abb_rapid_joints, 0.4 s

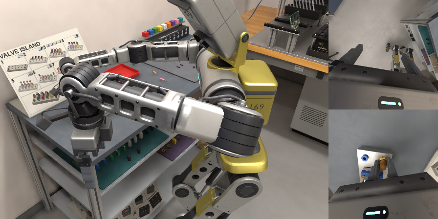R joints 82 15 -84 38 -98 86 -47, 613 -189 53, 0 0 -100, 94 -35 0, 21. L joints -14 124 28 95 124 -96 20, 385 383 317, 0 0 -100, 0 -100 0, 110. Torso joints 384. Base. Camera 232 852 805, 0 -81 -59, -100 0 1
T_ROB_R: MoveAbsJ [82.4,15.2,-84.3,38.1,-97.7,86.5,-46.8], vmax, fine, tool0;
T_ROB_R: g_MoveTo 20.7;
T_ROB_L: MoveAbsJ [-14.3,124.2,27.9,95.0,124.0,-96.2,19.7], vmax, fine, tool0;
T_ROB_L: g_MoveTo 110.0;
Set_torso [384.4];
Set_base [0.0,0.0,0.0];

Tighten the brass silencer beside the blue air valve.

T_ROB_R: MoveAbsJ [82.0,15.3,-83.2,38.1,-98.5,86.9,6.1], vmax, fine, tool0;
T_ROB_R: g_MoveTo 14.7;
